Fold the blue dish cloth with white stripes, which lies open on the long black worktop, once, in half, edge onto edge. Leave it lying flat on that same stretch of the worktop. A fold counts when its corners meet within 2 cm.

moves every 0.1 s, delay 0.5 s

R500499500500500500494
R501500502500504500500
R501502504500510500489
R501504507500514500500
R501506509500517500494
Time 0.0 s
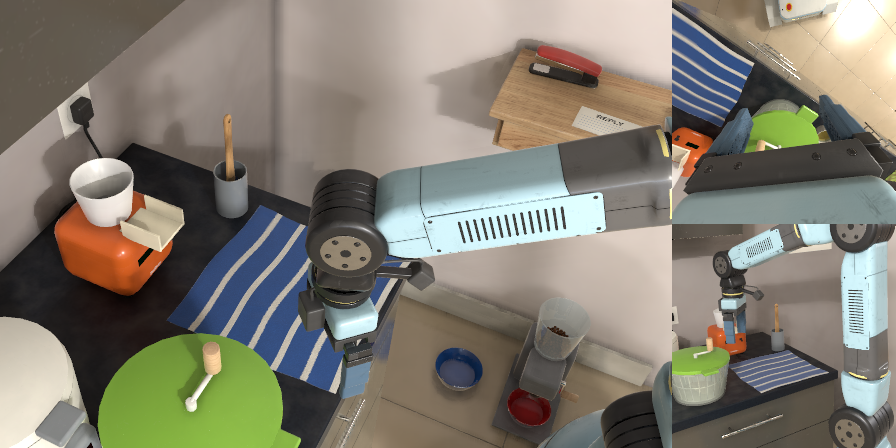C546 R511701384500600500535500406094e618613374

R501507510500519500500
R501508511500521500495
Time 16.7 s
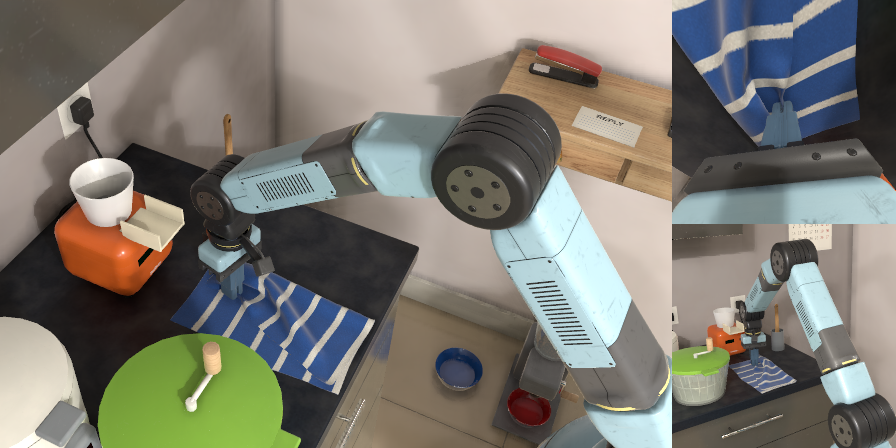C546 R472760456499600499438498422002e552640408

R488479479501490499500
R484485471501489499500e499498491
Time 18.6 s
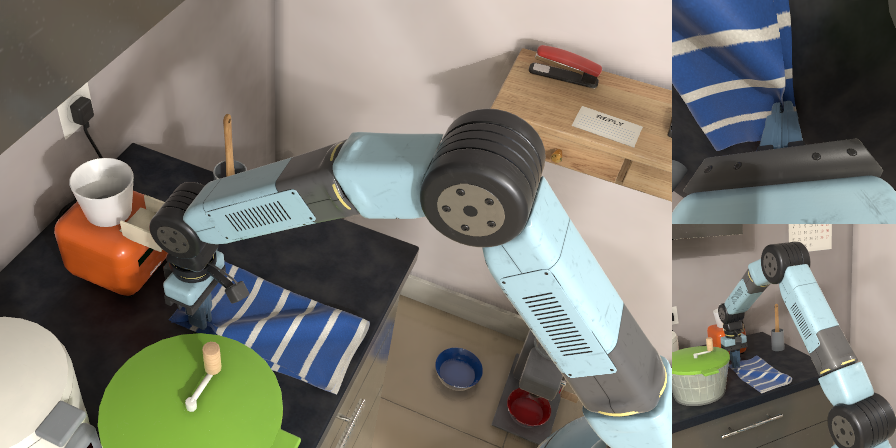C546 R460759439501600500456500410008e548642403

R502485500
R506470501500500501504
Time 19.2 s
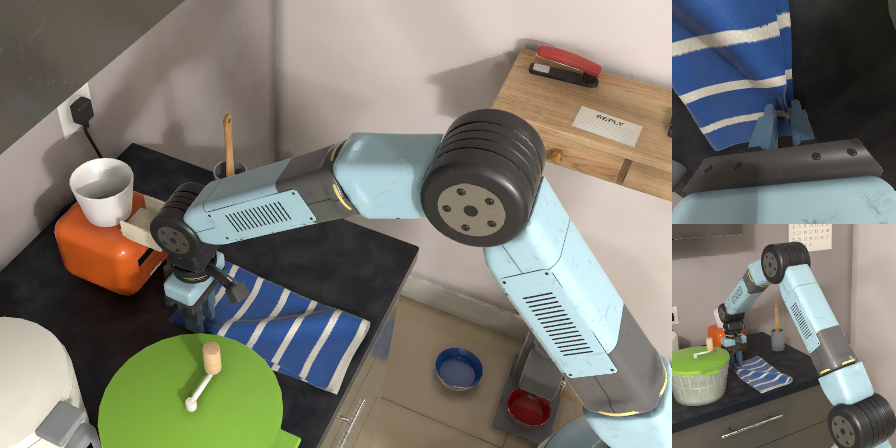C546 R461758439501600500456500410022e548642403

R542470497500509500500
R546473495500510500504
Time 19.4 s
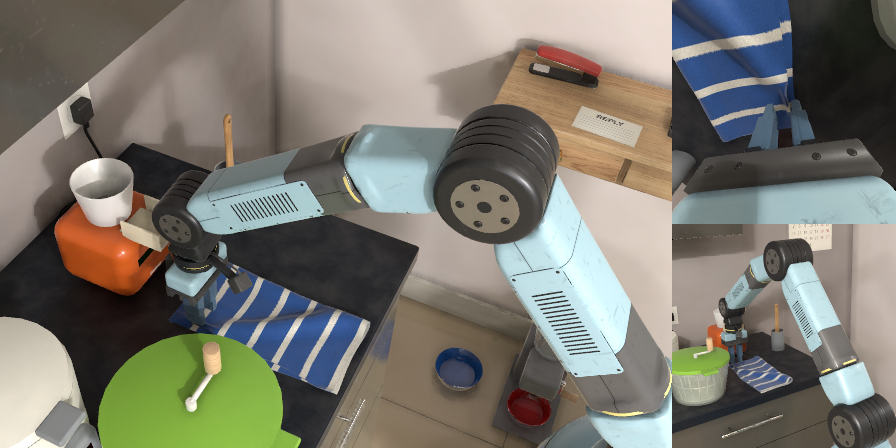C546 R462751439500600500456500410022e551639402

R547478492500511499500
R548481488500511499500
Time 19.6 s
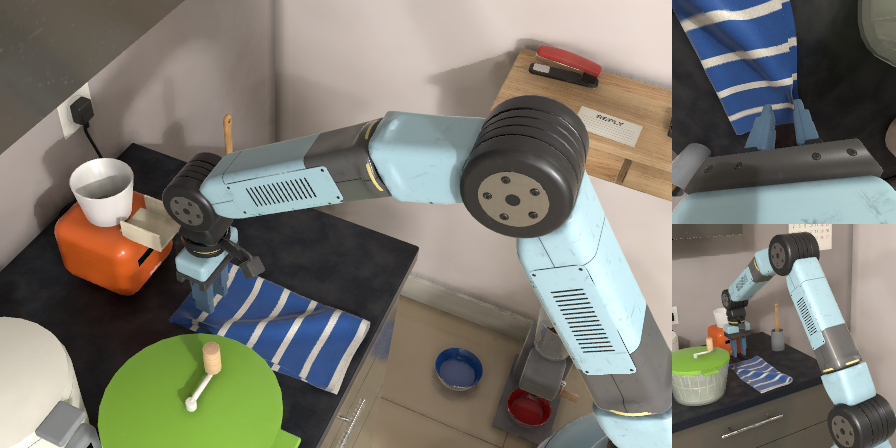C546 R467742439500600500455500411028e557634400

R546485486499510499500
R543487484499510500500
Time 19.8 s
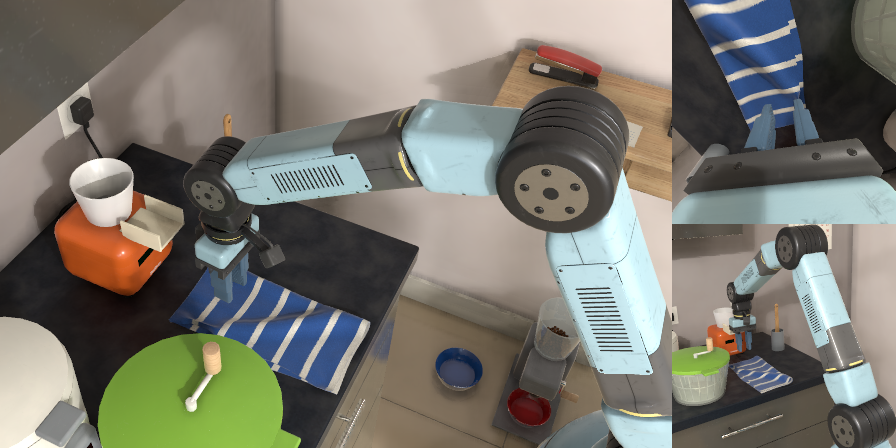C546 R476735438499600500450500414028e565629397

R534491485500509500500
R525494487500507499500
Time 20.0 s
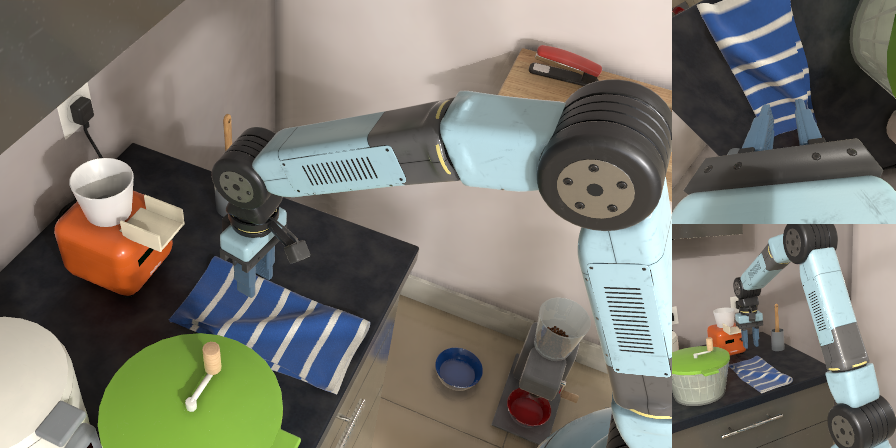C546 R485730437499600500443500418032e574624394

R513497493500504499500
hold
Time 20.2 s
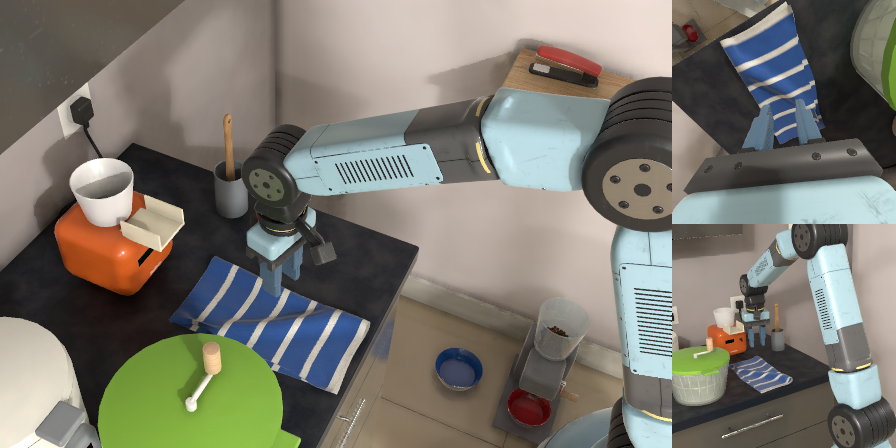C546 R495727434500600500437500423032e583620390

hold
hold
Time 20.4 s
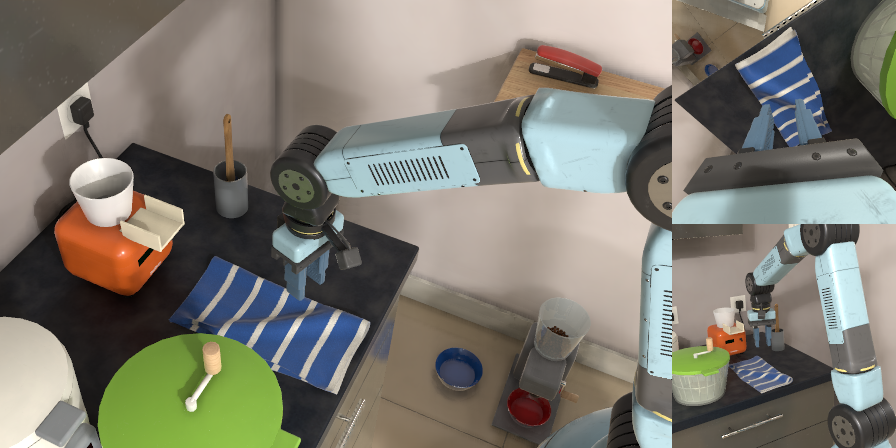C546 R504724430499600500431499427032e592617387

R502507503500509500506
R504517506500519500513
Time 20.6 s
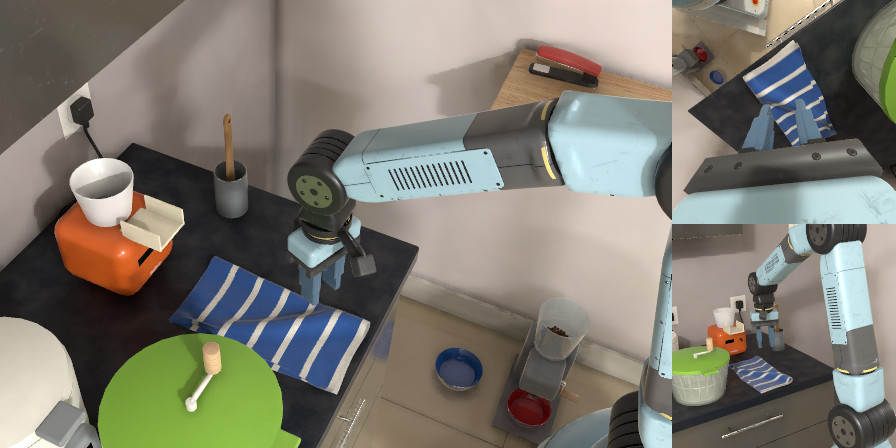C546 R508724428500600500428500431032e597616384

R506526508500526500500
R507530509500530500512
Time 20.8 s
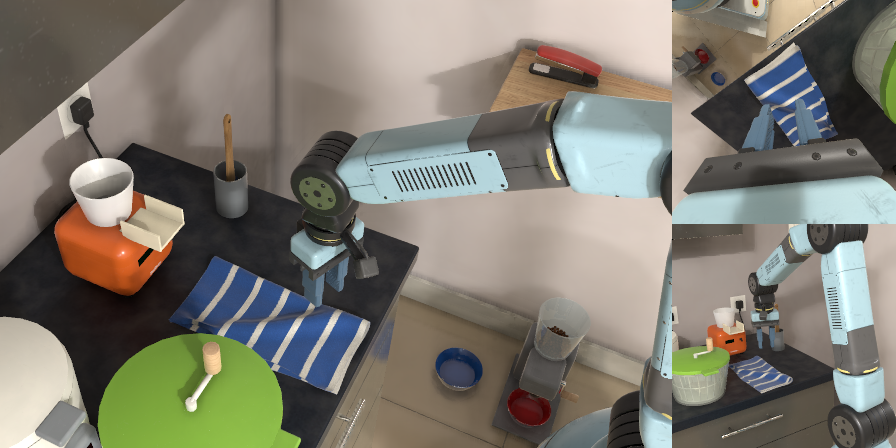C546 R509724428500600500428500431032e598616384

R508532510500532500500
R508533510500531500506
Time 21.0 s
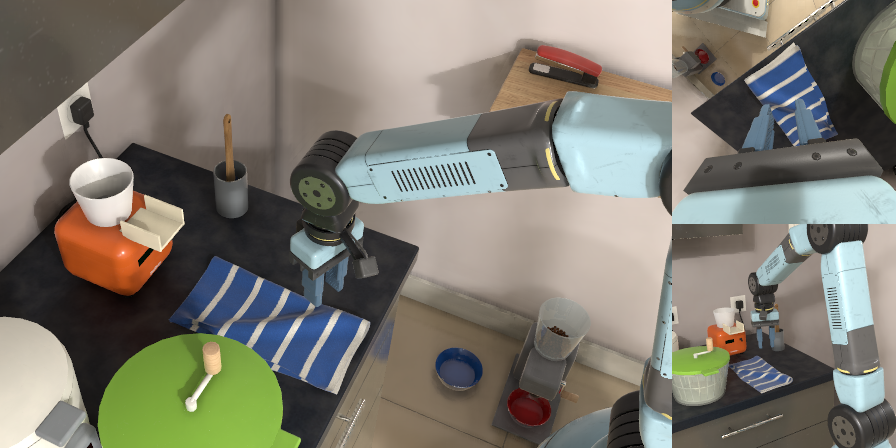C546 R509724428500600500427500432032e598616384

R508533511500526500500
R508532511500520500500
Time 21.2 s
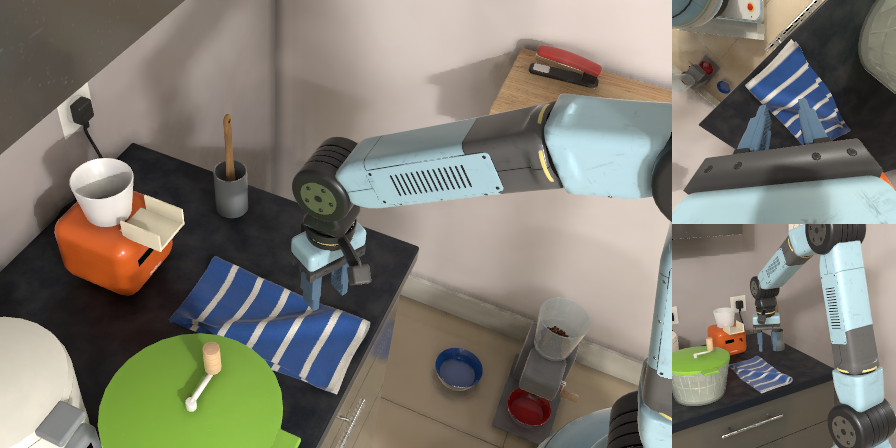C546 R510729429500600500417500445044e597616384

R508530512500512501500
R507527511
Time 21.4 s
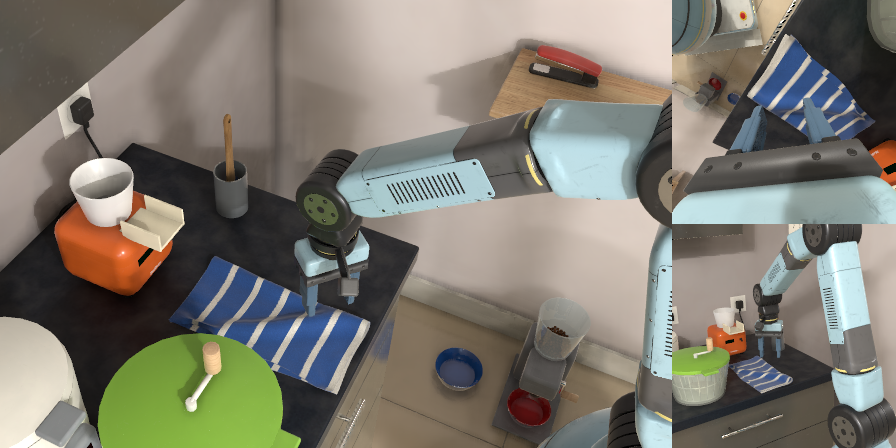C546 R511736431500600500406500465052e594617385

R506520511
R504514508e492504510
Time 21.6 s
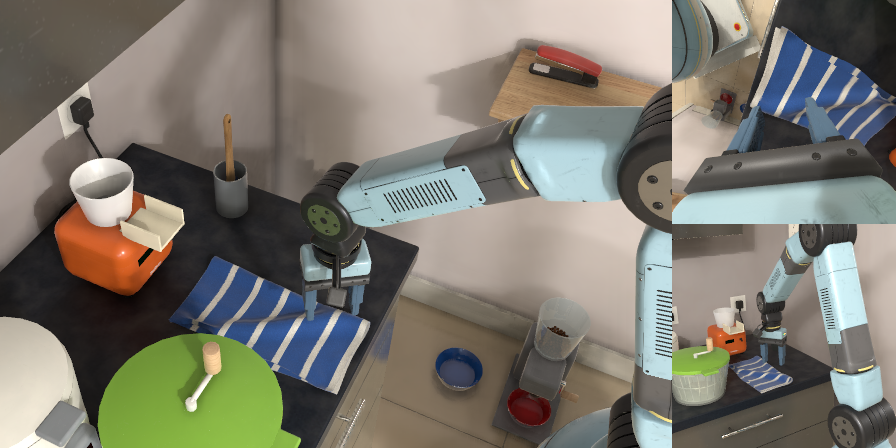C546 R513743433500600500401500487058e590618387

R503507506
R502502504
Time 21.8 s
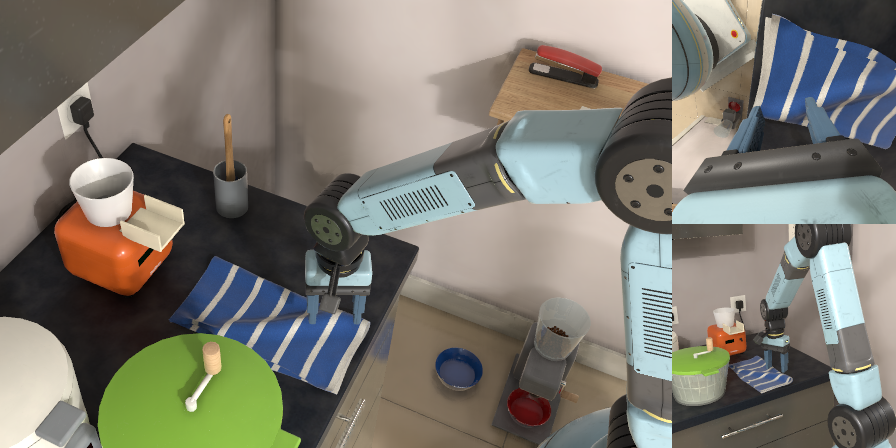C546 R514750436500600500400500500058e586619388

hold
R500499502
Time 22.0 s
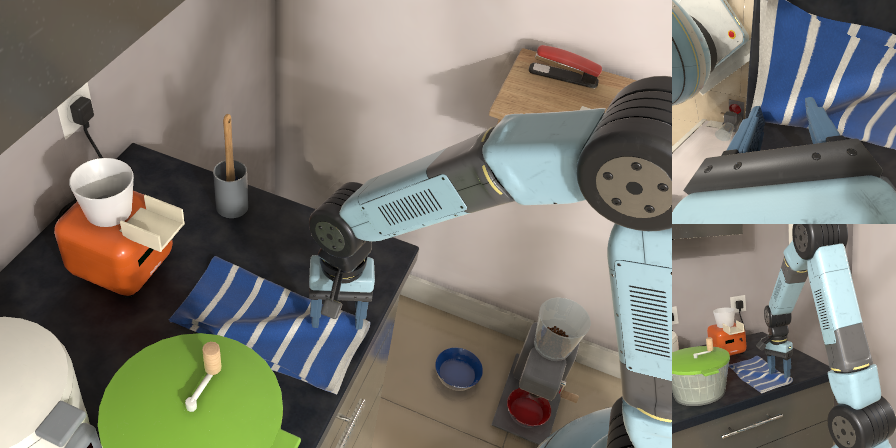C546 R516755438500600500400500501058e583620390

hold
hold
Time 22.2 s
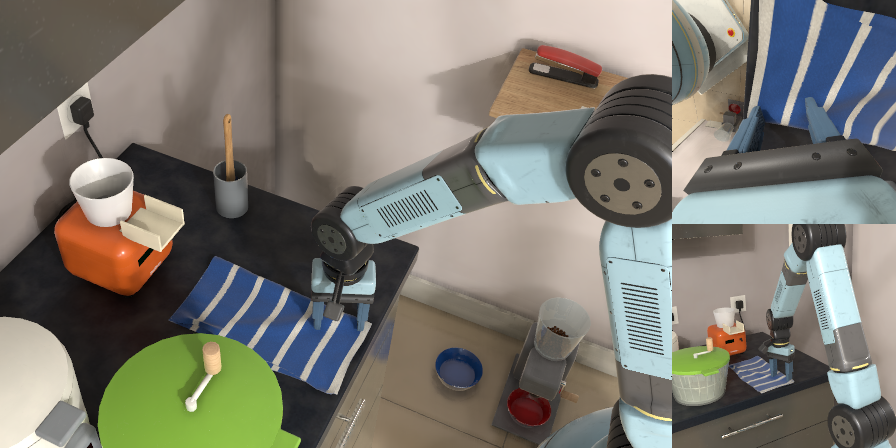C546 R516758440500600500400500501058e581621392

R501486499
R501472499
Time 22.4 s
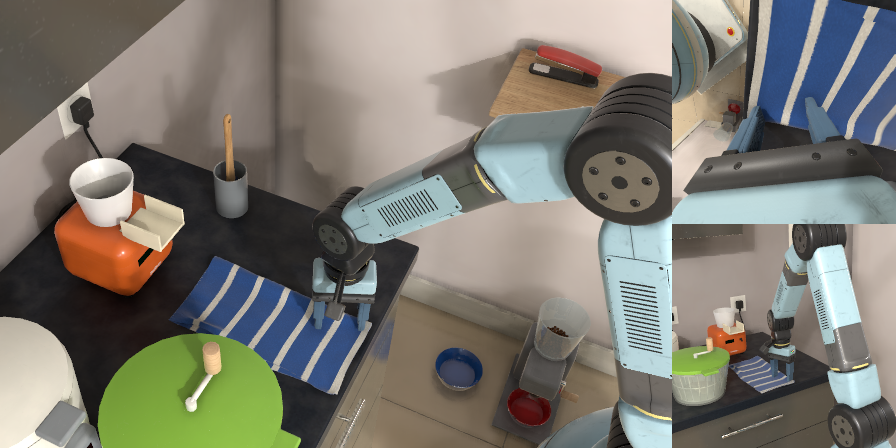C546 R517759440500600500400500501058e581622393

R501458499
R500451499
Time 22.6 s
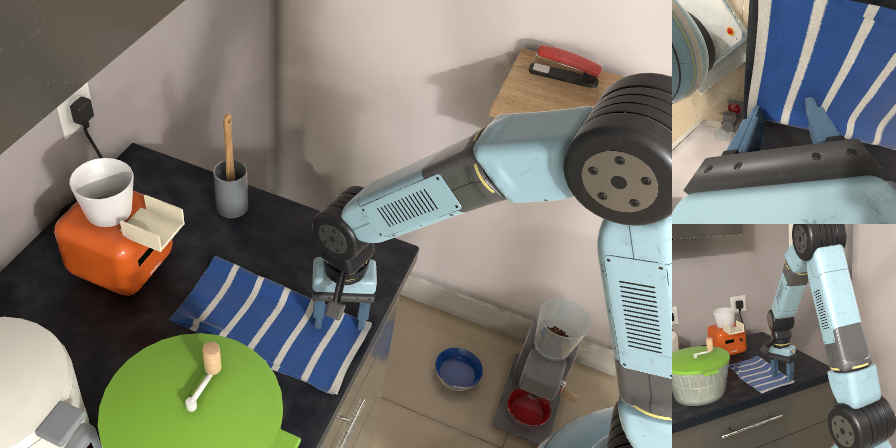C546 R517759441500600500400500501058e581622393

R501445498
R501446497
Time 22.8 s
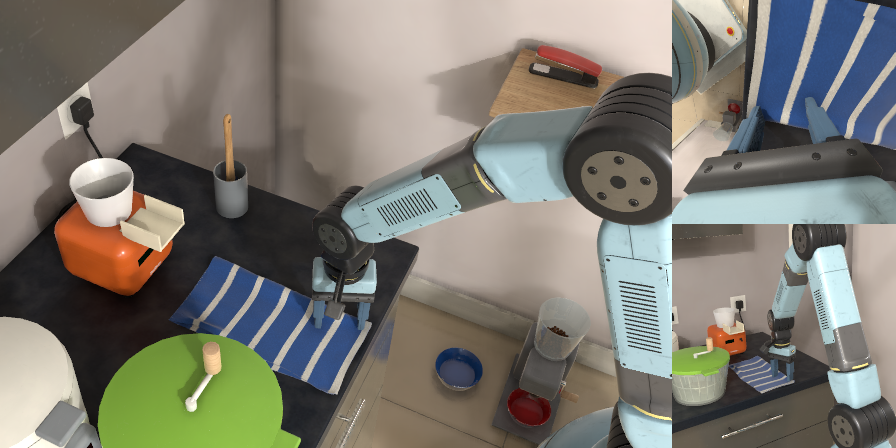C546 R517758440500600500400500501058e581622394

R501454498
R500464499500500499500
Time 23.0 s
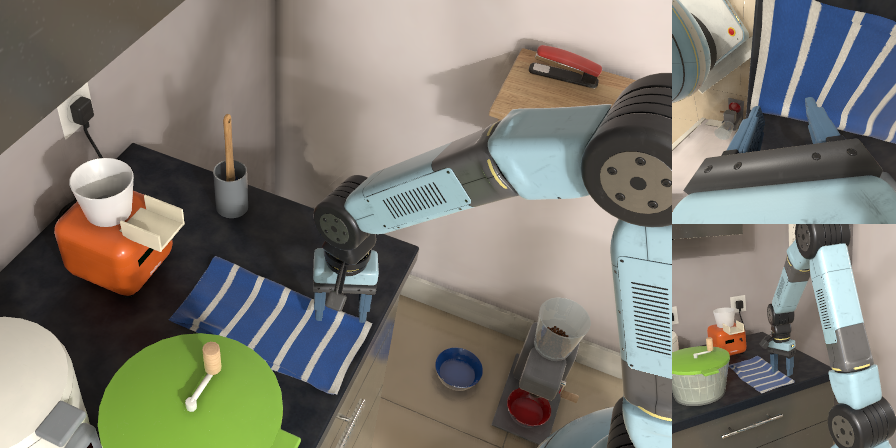C546 R517751440499600500400499501058e584620392

R500480499
R501492499
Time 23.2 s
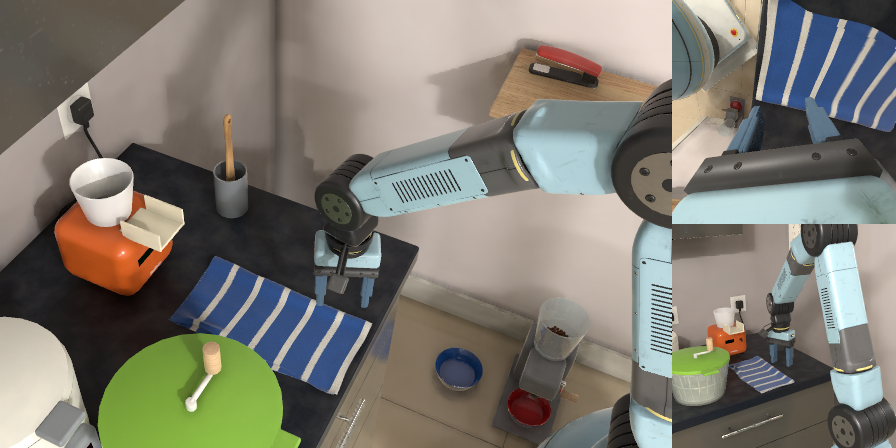C546 R517740440499600500400499501058e590618389

hold
hold
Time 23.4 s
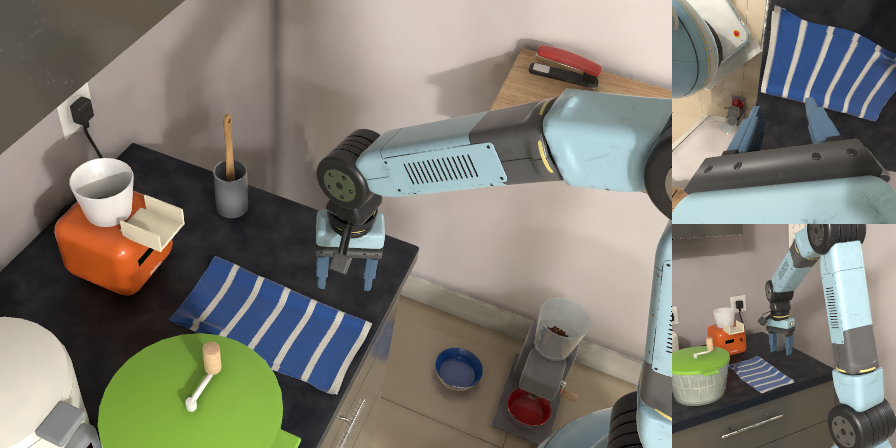C546 R517729439499600500400499501058e596616386

hold
R500499500
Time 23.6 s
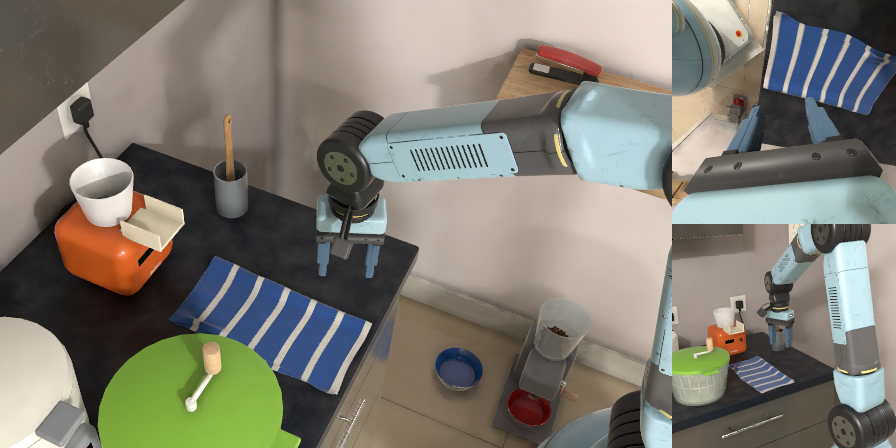C546 R517723439500600500400500501058e600615384

hold
R500500500
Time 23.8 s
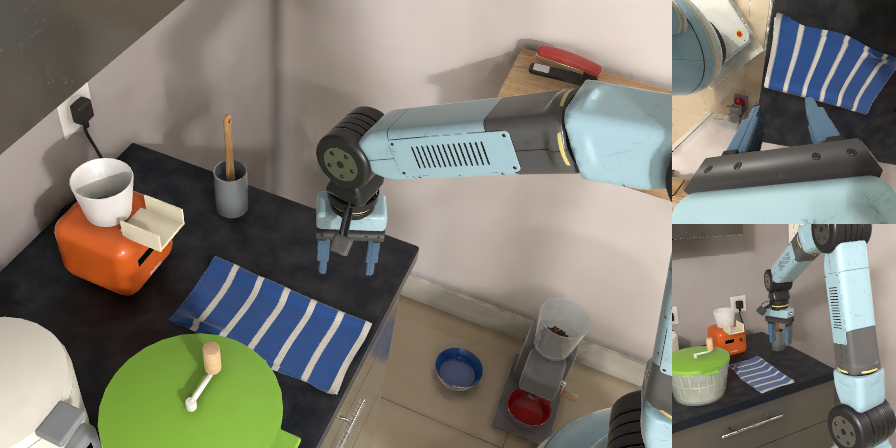C546 R517722439500600500400500501058e601615384

R500500500
hold
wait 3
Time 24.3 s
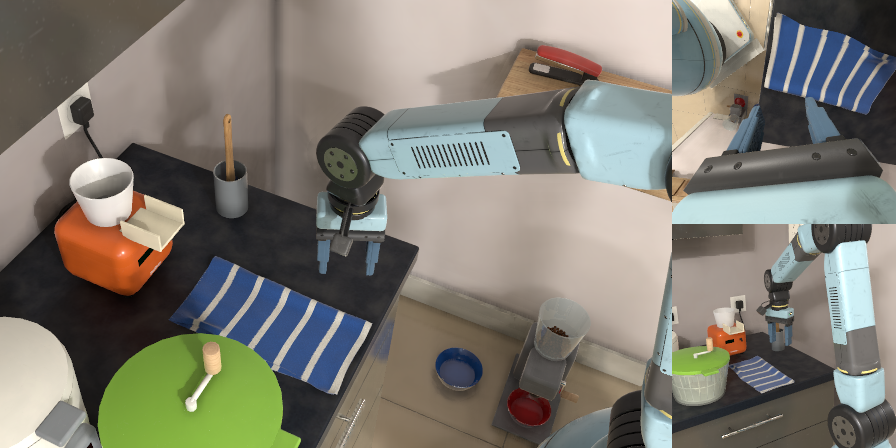C546 R517722439500600500400500501058e601615384

hold
hold
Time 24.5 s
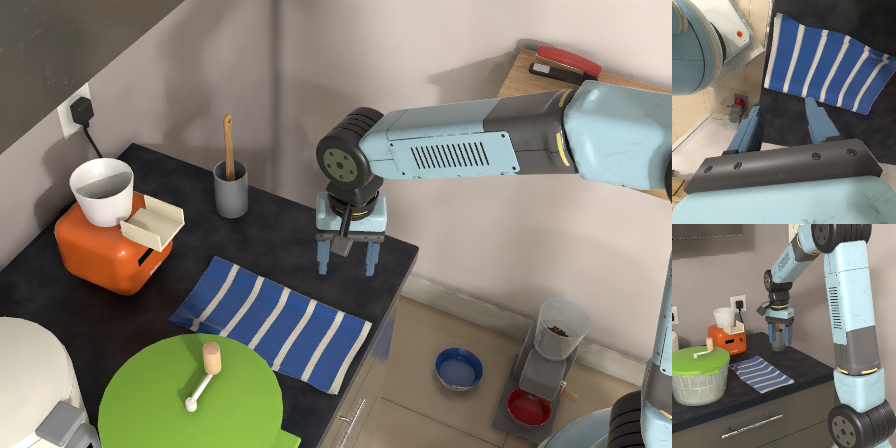C546 R517723439500600500400500501058e600615384

hold
hold
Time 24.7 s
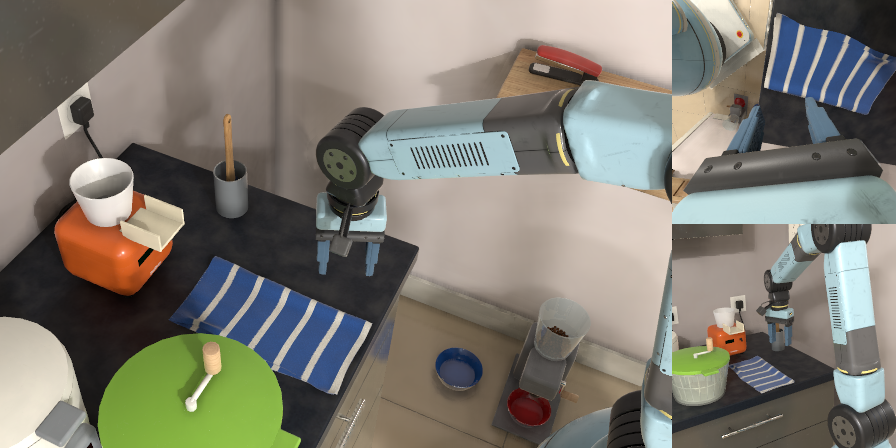C546 R517723439500600500400500501058e600615384

hold
hold
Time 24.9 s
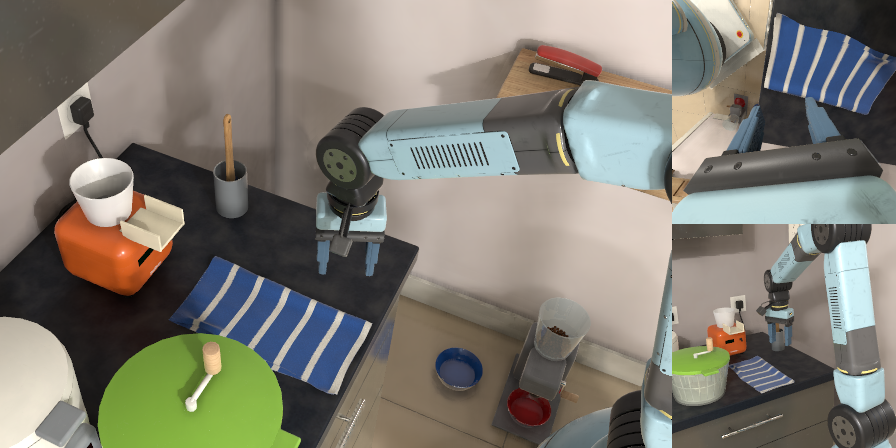C546 R517723439500600500400500501058e600615384

hold
hold
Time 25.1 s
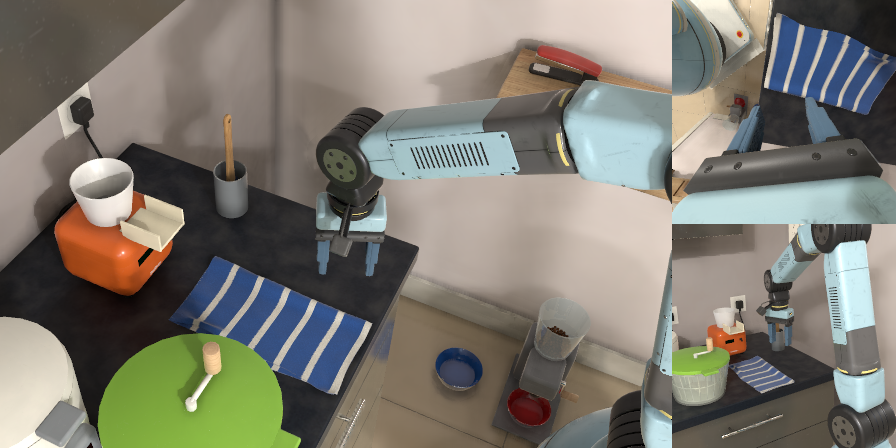C546 R517723439500600500400500501058e600615384

done
